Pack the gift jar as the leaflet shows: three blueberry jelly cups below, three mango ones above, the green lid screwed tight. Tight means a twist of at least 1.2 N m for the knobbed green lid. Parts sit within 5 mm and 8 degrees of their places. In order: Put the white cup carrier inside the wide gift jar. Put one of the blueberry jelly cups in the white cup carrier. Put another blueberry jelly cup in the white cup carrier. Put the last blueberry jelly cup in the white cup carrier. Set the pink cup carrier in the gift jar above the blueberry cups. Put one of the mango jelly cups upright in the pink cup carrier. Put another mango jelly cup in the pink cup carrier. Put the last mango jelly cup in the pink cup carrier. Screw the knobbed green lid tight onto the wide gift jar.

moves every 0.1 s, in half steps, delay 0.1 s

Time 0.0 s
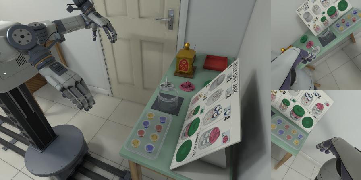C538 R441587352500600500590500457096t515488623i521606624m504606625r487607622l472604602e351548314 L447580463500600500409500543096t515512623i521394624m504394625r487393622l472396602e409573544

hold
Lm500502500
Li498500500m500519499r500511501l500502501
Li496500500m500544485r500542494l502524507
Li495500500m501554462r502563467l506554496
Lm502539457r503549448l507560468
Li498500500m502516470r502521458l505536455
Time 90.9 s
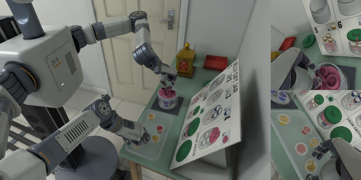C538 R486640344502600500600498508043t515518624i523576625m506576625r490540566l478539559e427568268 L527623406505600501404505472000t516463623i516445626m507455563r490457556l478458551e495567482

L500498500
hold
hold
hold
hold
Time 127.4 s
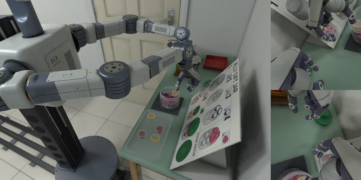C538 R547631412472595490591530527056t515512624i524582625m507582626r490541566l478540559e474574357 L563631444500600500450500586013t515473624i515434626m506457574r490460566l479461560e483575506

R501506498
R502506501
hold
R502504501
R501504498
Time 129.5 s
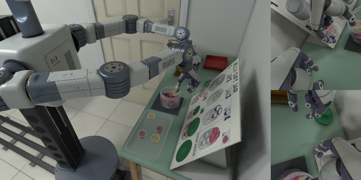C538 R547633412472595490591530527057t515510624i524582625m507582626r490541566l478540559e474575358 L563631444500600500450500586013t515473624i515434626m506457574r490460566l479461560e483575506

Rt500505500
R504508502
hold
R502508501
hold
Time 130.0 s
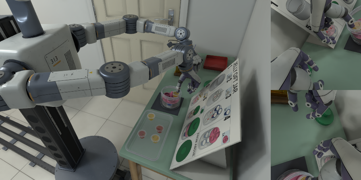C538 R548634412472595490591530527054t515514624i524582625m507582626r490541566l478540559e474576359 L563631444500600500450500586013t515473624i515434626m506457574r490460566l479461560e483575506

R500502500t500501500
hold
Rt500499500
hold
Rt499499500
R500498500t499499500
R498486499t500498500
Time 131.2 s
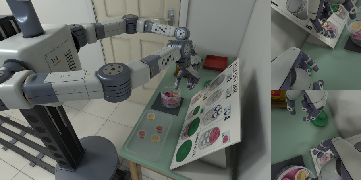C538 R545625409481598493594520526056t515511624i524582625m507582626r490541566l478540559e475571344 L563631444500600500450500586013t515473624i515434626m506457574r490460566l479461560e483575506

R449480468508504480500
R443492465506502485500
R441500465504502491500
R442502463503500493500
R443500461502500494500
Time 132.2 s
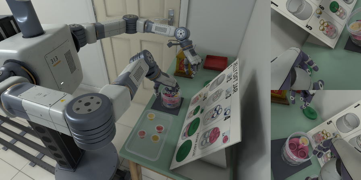C538 R518623391501600500597499523056t515511624i524582625m507582626r490541566l478540559e466568306 L563631444500600500450500586013t515473624i515434626m506457574r490460566l479461560e483575506

R449522466501500498500
R454536470
R457544473
R460544477
R466544482
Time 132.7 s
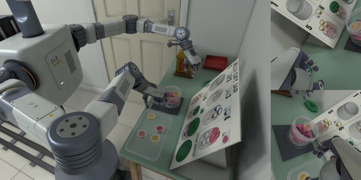C538 R507631384502600501597498523056t515511624i524582625m507582626r490541566l478540559e460573297 L563631444500600500450500586013t515473624i515434626m506457574r490460566l479461560e483575506

R473546487
R486542492
R493534495
R501518498
R500508500
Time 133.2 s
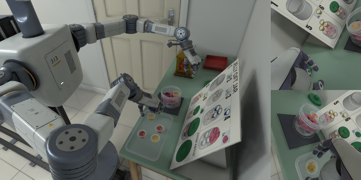C538 R503640382502600501597498523056t515511624i524582625m507582626r490541566l478540559e459578295 L563631444500600500450500586013t515473624i515434626m506457574r490460566l479461560e483575506

hold
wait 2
R501500498t500505500i500495500m500494500
R502502496498500499500
R502506496t500505500i500495500
R502508496i500499500m500498499
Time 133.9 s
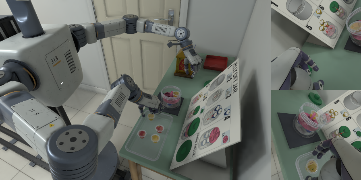C538 R503641381502600500597498523047t515515624i524578625m507577626r490541566l478540559e459578295 L563631444500600500450500586013t515473624i515434626m506457574r490460566l479461560e483575506

R501510498t500505500i500498500m500497499r500500498l501500498
R501510498t500501500m500499500r500499500l501500500
R501508498t500504500i500496500m500498500r500500499l500500499
R500506500t500499500i500499500m500501500r500500501l500500501
R500502500i500501500r500500501
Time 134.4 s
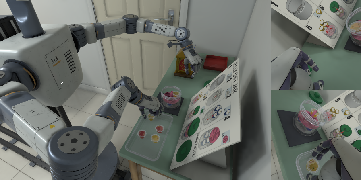C538 R503643381502600500597498523039t515520624i524574625m506574625r490540565l479540559e458579295 L563631444500600500450500586013t515473624i515434626m506457574r490460566l479461560e483575506

hold
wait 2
Rt500505500i500495500m500496500
hold
Rt500501500i500499500m500499500
Rt500504500i500498500m500498500r500500499l500500499
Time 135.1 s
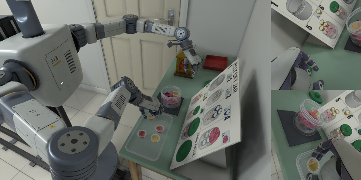C538 R503643381502600500597498523035t515522624i524572626m506572625r490540566l479539559e458579295 L563631444500600500450500586013t515473624i515434626m506457574r490460566l479461560e483575506

Rt500505499i500497499r500500497l500500497
hold
Rt500505499i499497499m500498499r500500497l501500498
Rr500500497l501501498
Rr500501498
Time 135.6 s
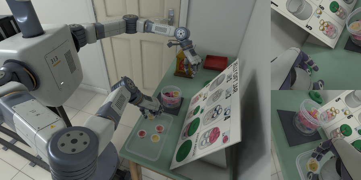C538 R503643381502600500597498523033t515523624i524571625m506571625r490540562l479540556e458579295 L563631444500600500450500586013t515473624i515434626m506457574r490460566l479461560e483575506

Ri500497500m500498500r500501498l500501498
hold
hold
R500482500
R500462500
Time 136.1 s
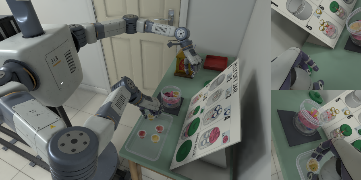C538 R503642381502600500597498523033t515523624i524571625m506571625r490541560l479541554e458579295 L563631444500600500450500586013t515473624i515434626m506457574r490460566l479461560e483575506

R502442501501498498500
R503432503500496500500
R510428508500490500500
R515432517500484500500
R520440526500480500500
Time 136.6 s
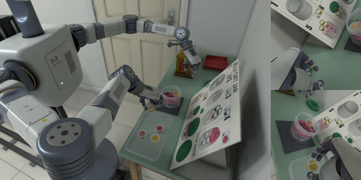C538 R505626382502600500596497529033t515523624i524571625m506571625r490541560l479541554e459569294 L563631444500600500450500586013t515473624i515434626m506457574r490460566l479461560e483575506

R525448534500480500500
R531464545500486500500
R539482553
R543496559
R544500560
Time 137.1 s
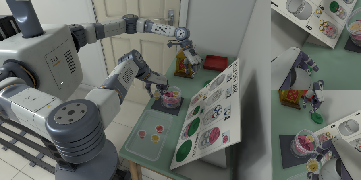C538 R513619394502600500592498538033t515523624i524571625m506571625r490541560l479541554e465565304 L563631444500600500450500586013t515473624i515434626m506457574r490460566l479461560e483575506

R543500557
R543500557
R543500557
R541502556
R533516546
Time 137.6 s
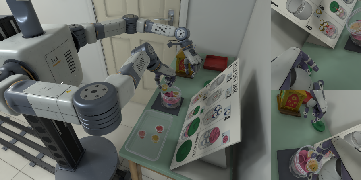C538 R524619408502600500592498538033t515523624i524571625m506571625r490541560l479541554e471566319 L563631444500600500450500586013t515473624i515434626m506457574r490460566l479461560e483575506

R524532532
R514538514501498498500
R507532505
R502518501
hold
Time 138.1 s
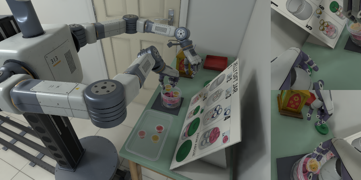C538 R527626412502600501592497539033t515523624i524571625m506571625r490541560l479541554e473570324 L563631444500600500450500586013t515473624i515434626m506457574r490460566l479461560e483575506

hold
R497504501
R497506501
hold
R499502502
hold
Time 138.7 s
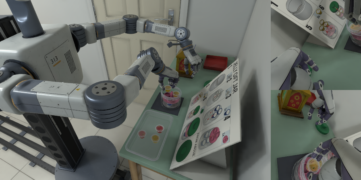C538 R527627412503600501592497539033t515523624i524571625m506571625r490541560l479541554e473570325 L563631444500600500450500586013t515473624i515434626m506457574r490460566l479461560e483575506

hold
Rt502505499
Rt501502500i500499500m500499500
Rt499500500i500499500m500499500
Rt499498500i500502500m500502500
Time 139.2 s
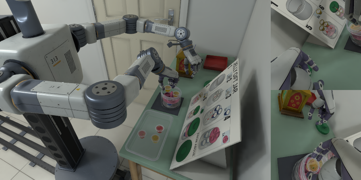C538 R527627412503600501592497539034t516522624i524571626m506571625r490541560l479541554e473570325 L563631444500600500450500586013t515473624i515434626m506457574r490460566l479461560e483575506

Rt499496500i500504500m500505500
Rt500493500i500507500m500507500r500500502l500499501
Rr500499503
Rt500497500l500500503
Rr500499503
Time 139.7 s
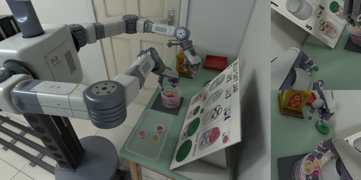C538 R527627412503600501592497539048t515515624i524578626m507578625r490540563l478540556e473570325 L563631444500600500450500586013t515473624i515434626m506457574r490460566l479461560e483575506

Rr500500502l500500502
Rr500500502l500500502
Rr500500502
Rl501499502
hold
R500498500t500501500i500499500
R498484495t501506500i499497500m500497500r500501498l500500499
R495472485t500501500i500499500m500499500r500501500l500499500
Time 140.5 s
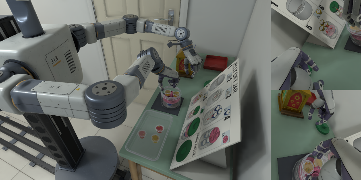C538 R527626412503600501592497539046t515517624i524577626m506578625r490540566l479539559e473570324 L563631444500600500450500586013t515473624i515434626m506457574r490460566l479461560e483575506

R488476462t500504500i500497500m500497500r500500499l500500499
R480490440t500499500i500499500m500499500r500500501l500500501
R476500427
R475504425
R474502426
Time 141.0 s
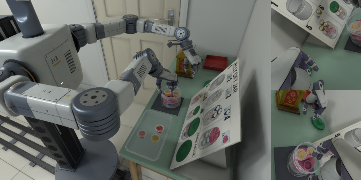C538 R522623399503600501592497539043t515518624i524576626m506576625r490540566l479539560e468568311 L563631444500600500450500586013t515473624i515434626m506457574r490460566l479461560e483575506

R474502426
R473504426
R473510424499502502500
R474516426
R476520429
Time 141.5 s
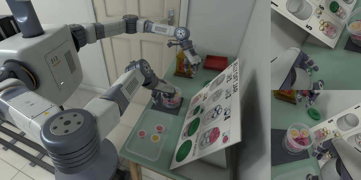C538 R516625380503600501592497538043t515518624i524576626m506576625r490540566l479539560e458568294 L563631444500600500450500586013t515473624i515434626m506457574r490460566l479461560e483575506

R475522431499502502500
R476522429
R475522431500504500500
R475522431
R475522431
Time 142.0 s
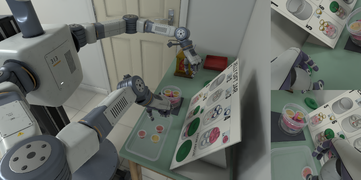C538 R509630363503600500593497536043t515518624i524576626m506576625r490540566l479539560e446571281 L563631444500600500450500586013t515473624i515434626m506457574r490460566l479461560e482575506

R477522432499502502500
R480528440
R484534454
R491534475500502500500
R498528490
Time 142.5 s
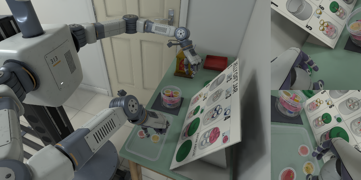C538 R505637350502600500594498535043t515518624i524576626m506576625r490540566l479539560e435574273 L563631444500600500450500586013t515473624i515434626m506457574r490460566l479461560e483575506

R501518498
hold
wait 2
R501502503500498500500
R501504503
R501510503500496500500
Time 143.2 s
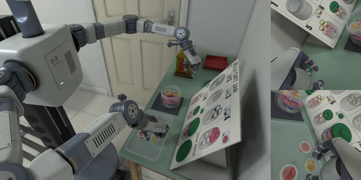C538 R505640350502600500594498535043t515518624i524576626m506576625r490540566l479539560e435576273 L563631444500600500450500586013t515473624i515434626m506457574r490460566l479461560e483575506

R501512503
R501512503
R501510503
R499508502
R500506500
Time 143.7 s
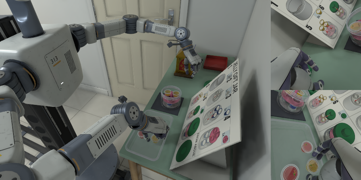C538 R505642351502600500593498537043t515518624i524576626m506576625r490540566l479539560e436577274 L563631444500600500450500586013t515473624i515434626m506457574r490460566l479461560e483575506

hold
hold
hold
Rt500505500i500495500m500495500
R499500497
Rt500501500i500499500m500499500
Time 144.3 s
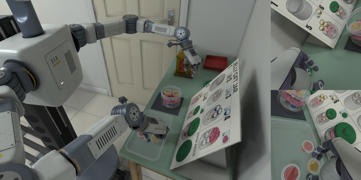C538 R505643350502600500593498537036t515521624i524572626m506572625r490540566l479539560e436577273 L563631444500600500450500586013t515473624i515434626m506457574r490460566l479461560e483575506

Rt500505499i500497499m500498499r500500499l500500499
Rr500500497l500500497
hold
Rm500498500r500500497l501500497
Rr500500497
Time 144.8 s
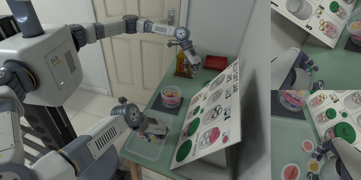C538 R505643350502600500593498537034t515523624i524571625m506572625r490540563l479539557e436577273 L563631444500600500450500586013t515473624i515434626m506457574r490460566l479461560e483575506

Rl500501498
Rr500501498
hold
R500492500
R500474500
R500452500
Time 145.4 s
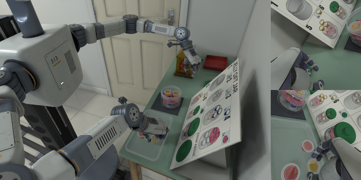C538 R505642350502600500593498537034t515523624i524571625m506571625r491541560l479540555e435576273 L563631444500600500450500586013t515473624i515434626m506457574r490460566l479461560e483575506

R501436503
R505428509
R510428517502502501500
R514434530502504501500
R517442542
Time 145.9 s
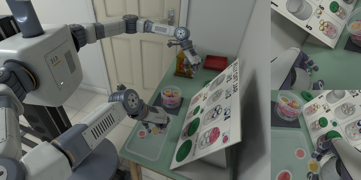C538 R506626352502600501593498536034t515523624i524571625m506571625r491541560l479540555e437569274 L563631444500600500450500586013t515473624i515434626m506457574r490460566l479461560e483575506

R523460553e549472538
R528480564500502500500
R530496569
R529500571
R530500569
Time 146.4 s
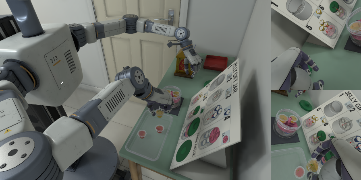C538 R512619367502600501594498534034t515523624i524571625m506571625r491541560l479540555e451565285 L563631444500600500450500586013t515473624i515434626m506457574r490460566l479461560e483574506

R529500571
R529502571
R530500569
R530500569
R530500569
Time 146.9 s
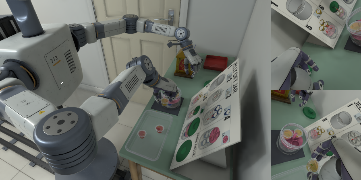C538 R520619384502600501594498534034t515523624i524571625m506571625r491541560l479540555e463566300 L563631444500600500450500586013t515473624i515434626m506457574r490460566l479461560e483574506

R528500568
R529498566
R525506558
R520522545
R514534528
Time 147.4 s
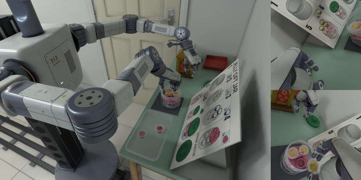C538 R527620400502600501594498534034t515523624i524571625m506571625r491541560l479540555e470567315 L563631444500600500450500586013t515473624i515434626m506457574r490460566l479461560e483574506

R508536512
R503526503
hold
R500504500t501504500m500497499l500500499
hold
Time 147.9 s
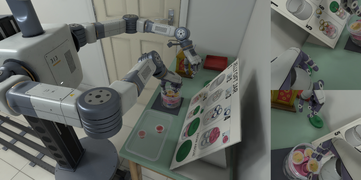C538 R528626402502600501594498534034t515523624i524571625m506571625r491541560l479540555e471570317 L563631444500600500450500586013t515473624i515434626m506457574r490460566l479461560e483574506

hold
hold
R503500497
R504498495
hold
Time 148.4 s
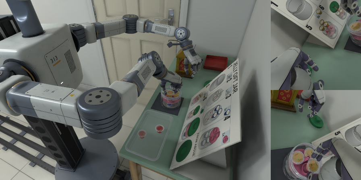C538 R529626402502600501594498534033t516522625i524571625m506571625r491541560l478540554e470570317 L563631444500600500450500586013t515473624i515434626m506457574r490460566l479461560e483574506

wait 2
Rt500503499
Rt500501500i500499500m500499500
Rt500499500i500501500m500501500
Rt500497500i500504500m500504500
Rt500495500i500506500m500506500
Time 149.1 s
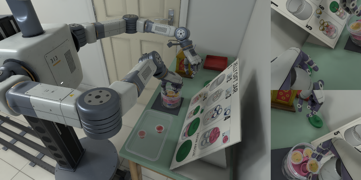C538 R529626402502600501594498534035t516521625i524571625m506572625r491541560l478540554e470570316 L563631444500600500450500586013t515473624i515434626m506457574r490460566l479461560e483574506

Rt500493500i500506500m500507500r500500502l500500502
Ri500505500r500498503l500499504
Rr500498503
Rr500499503l501499503
hold
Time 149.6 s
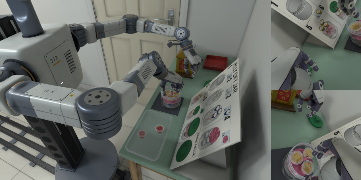C538 R529626402502600501594498534050t515514625i524579625m506579625r491539564l478539558e470570316 L563631444500600500450500586013t515473624i515434626m506457574r490460566l479461560e483574506

hold
Rr499501501l500500501
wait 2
R503500503t500512500i500488500m500488500r500500501
R507500509
R509500515t500512500i500489500m500489500
R508498516497500501500t500504499i499499500m500499500r500500499l500500499
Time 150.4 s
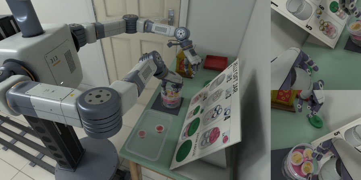C538 R530626403502600501594498534030t515524625i524568625m506569625r490540566l479539560e471570318 L563631444500600500450500586013t515473624i515434626m506457574r490460566l479461560e483574506

R508500518t499503500i500498500m500498500r500501500l500501500
R505502519t500502499m500498499r500500499l500500499
R505510515t500501500m500498500r500500501l501500500
R504514510t500503499i500499500m500498500r500500499
R504516506t500499500i500501500m500501500r500500501
